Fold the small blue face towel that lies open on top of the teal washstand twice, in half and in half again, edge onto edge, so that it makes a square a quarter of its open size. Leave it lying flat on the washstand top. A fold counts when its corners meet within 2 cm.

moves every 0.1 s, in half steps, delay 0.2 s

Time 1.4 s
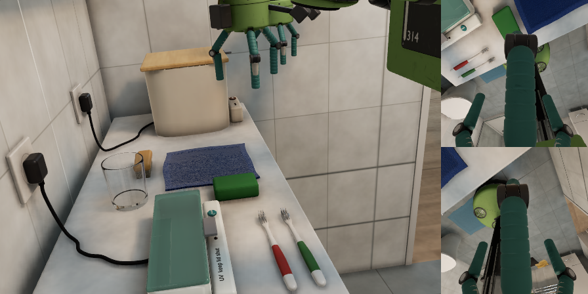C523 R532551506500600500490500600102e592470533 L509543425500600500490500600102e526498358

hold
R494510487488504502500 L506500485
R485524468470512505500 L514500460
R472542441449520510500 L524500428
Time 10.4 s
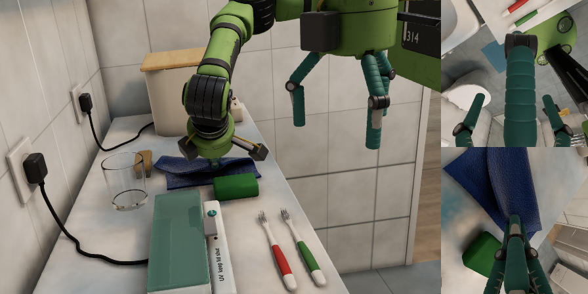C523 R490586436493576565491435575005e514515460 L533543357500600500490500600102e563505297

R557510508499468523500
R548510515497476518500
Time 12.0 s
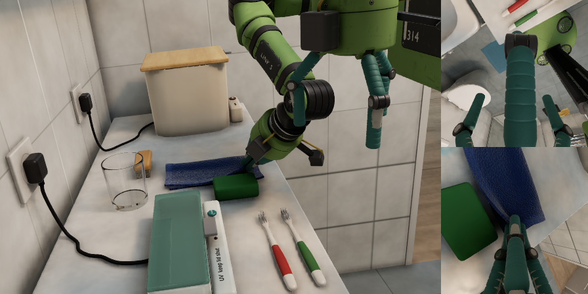C523 R507589438457571556483432572005e514512463 L533543357500600500490500600102e563505297

R500506504497498501524
hold
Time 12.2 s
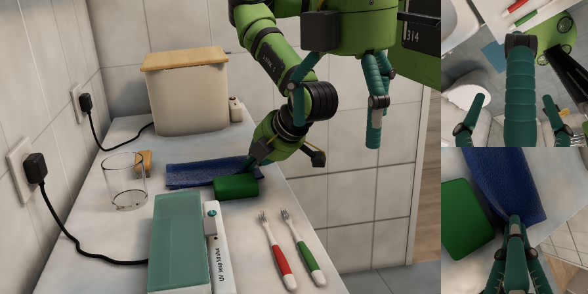C523 R508590439456571555483433572005e514513463 L533543357500600500490500600102e563505297

hold
hold
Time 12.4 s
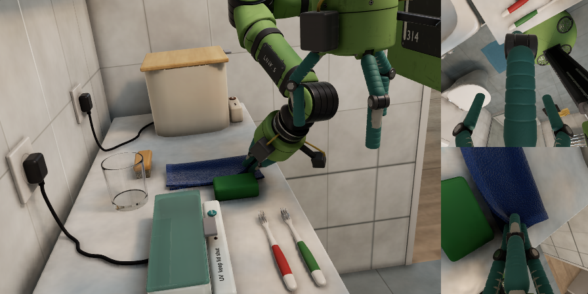C523 R508591439456571555483433573014e514513464 L533543357500600500490500600102e563505297

R501498498
R505490493
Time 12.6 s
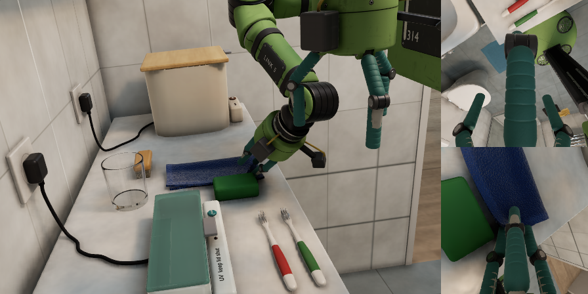C523 R508591439455571555483433573029e514513464 L533543357500600500490500600102e563505297

R510480487
R518464477e503468471 Le500502500
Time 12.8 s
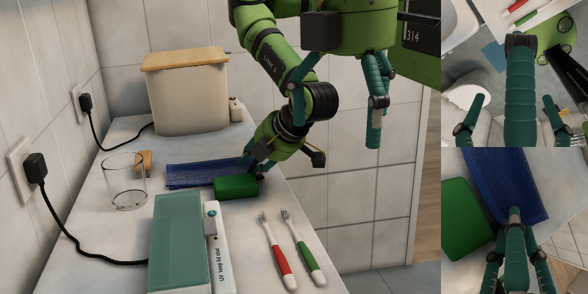C523 R508591439455571555483433573029e514513464 L533543357500600500490500600102e563505297

R524452473e504450467
R520442478495498491500e504436489
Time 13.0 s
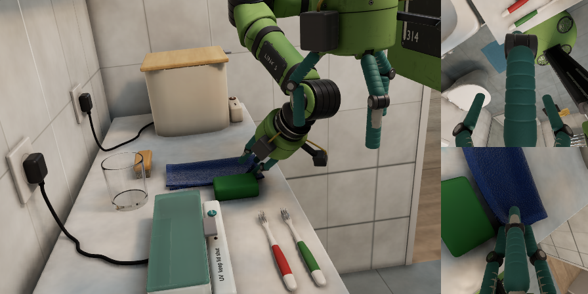C523 R509589438455571554483433573029e514513464 L533543357500600500490500600102e563505297

R512440492488496482503
R503450508481492473500
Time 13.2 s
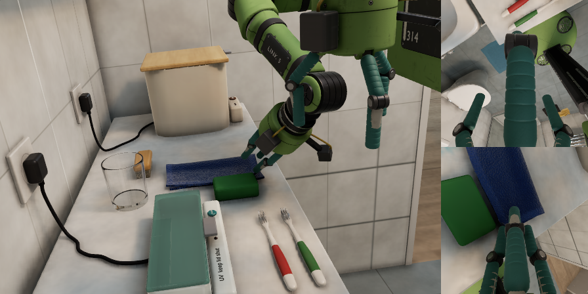C523 R511585436455571554483434573029e514510461 L533543357500600500490500600102e563505297

R497464518474490468505
R495476524471488465500
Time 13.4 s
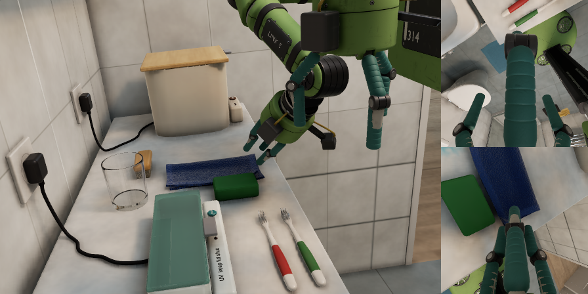C523 R512580435458575551479437575032e515504462 L533543357500600500490500600102e563505297

R492482525469488464500
R493486528468486466500
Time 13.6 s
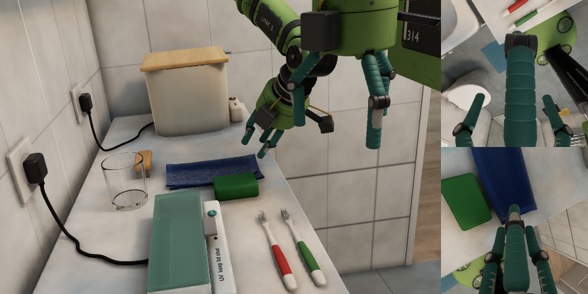C523 R511577436464582544471445578035e515501469 L533543357500600500490500600102e563505297

R493488529470486467504
R492492531469486469500
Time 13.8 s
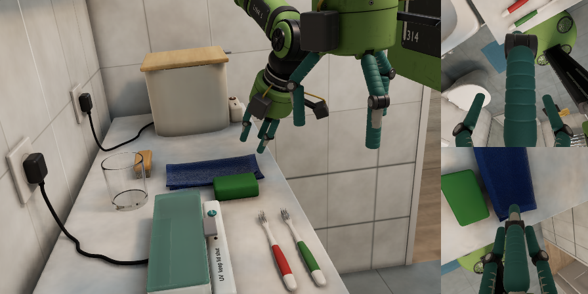C523 R511576438471589536463455581035e516499479 L533543357500600500490500600102e563505297

R491494533469486469500
R491496533469486470500
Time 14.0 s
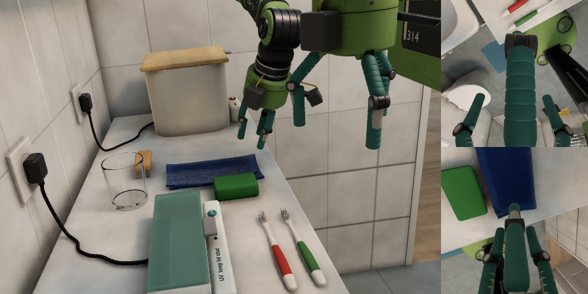C523 R510575441478594527456466583039e518499489 L533543357500600500490500600102e564505297

R491498533470486473503
R492498531473488476500
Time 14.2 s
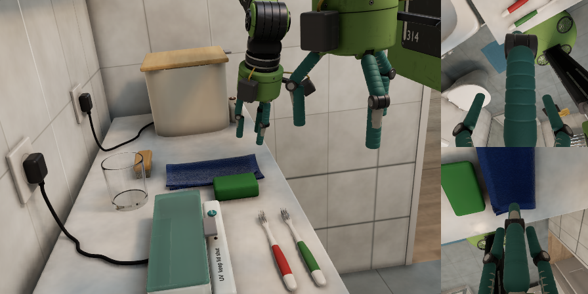C523 R510574443486597518450478584039e521499498 L533543357500600500490500600102e563505297

R493498528478490480500
R495500517485494488500
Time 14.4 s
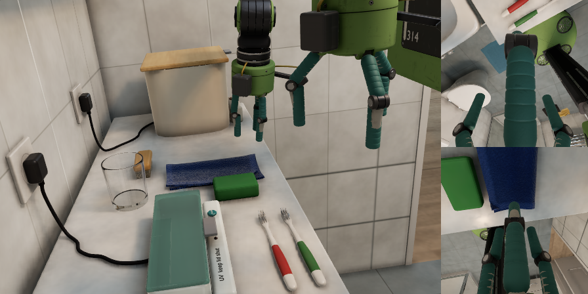C523 R509574446493599509446489583042e524501506 L533543357500600500490500600102e563505297

hold
R499500502
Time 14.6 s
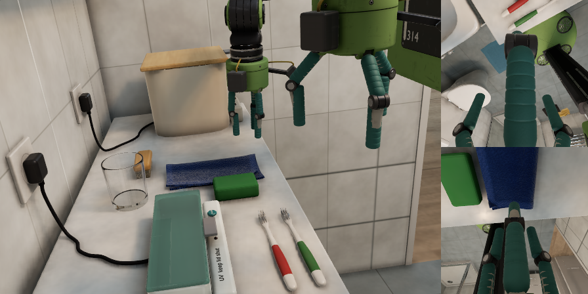C523 R508574448498600502443497582042e528502512 L533543357500600500490500600102e563505297

hold
hold
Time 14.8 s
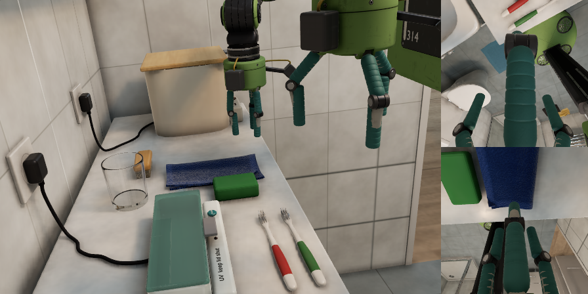C523 R508574449500600500442500582042e529503514 L533543357500600500490500600102e563505297

hold
R506518500500500506500
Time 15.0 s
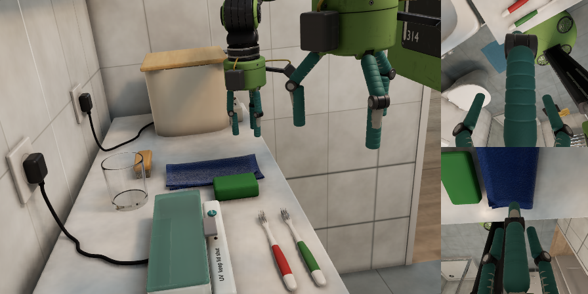C523 R508574449500600500442500582042e529503514 L533543357500600500490500600102e563505297

R512536498499500513500
R516558498498500516500e501520503
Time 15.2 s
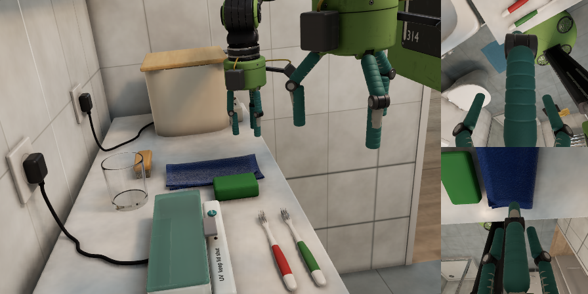C523 R508574449500600500443500582042e529503514 L533543357500600500490500600102e563505297

R515566495497500518500
R513570499499500514500
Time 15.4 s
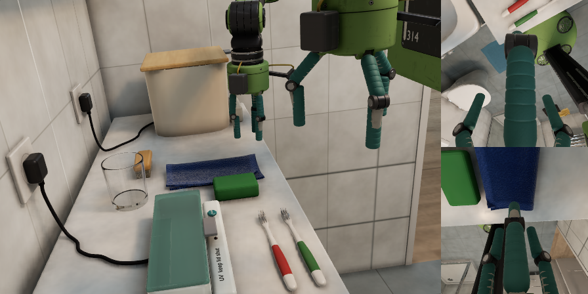C523 R509577449496600500442498582042e529504515 L533543357500600500490500600102e563505297

R510568497497500512500
R505562498
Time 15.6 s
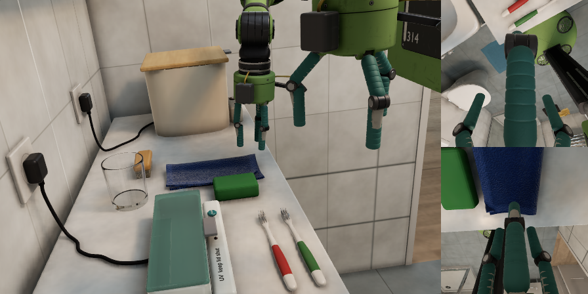C523 R510582449491600500443495582042e529506515 L533543357500600500490500600102e563505297

R503554499
R502542501
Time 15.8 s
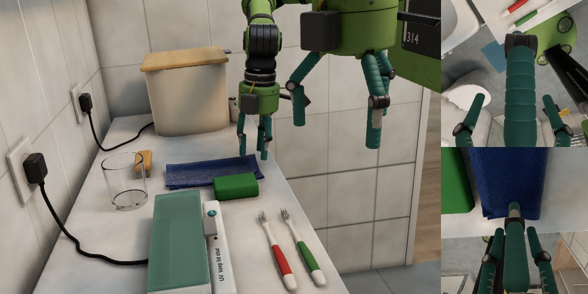C523 R511588448488599499443494582042e529509515 L533543357500600500490500600102e563505297

R500532500
hold
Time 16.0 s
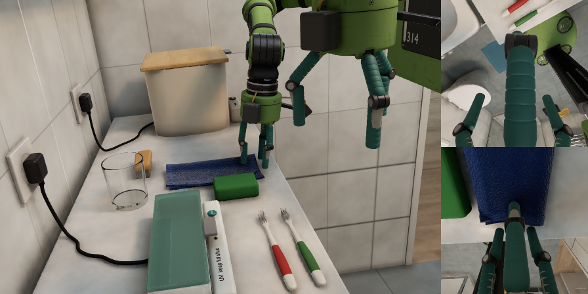C523 R511592448487599499443494582042e529511514 L533543357500600500490500600102e563505297

R500510500502500501490
R496504500501500503500
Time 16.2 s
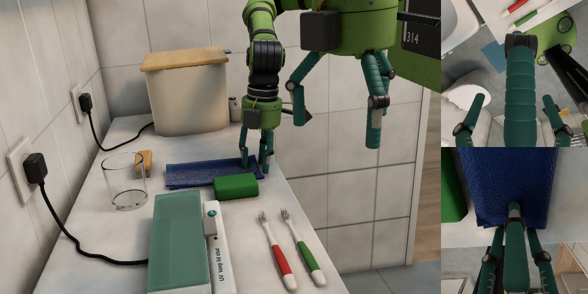C523 R511595448487599499443494582042e528513514 L533543357500600500490500600102e563505297

R492504499500500506490
R485504500498500510490
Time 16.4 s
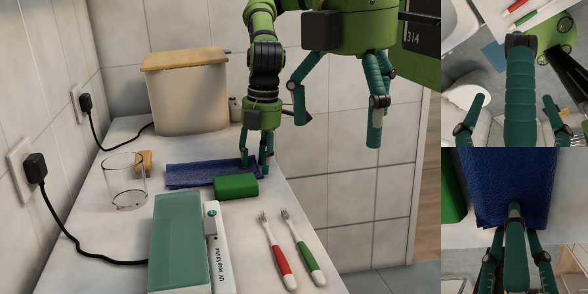C523 R511595448486599499443493582038e528513514 L533543357500600500490500600102e563505297

R483506500499500514490
R485506500499500519490
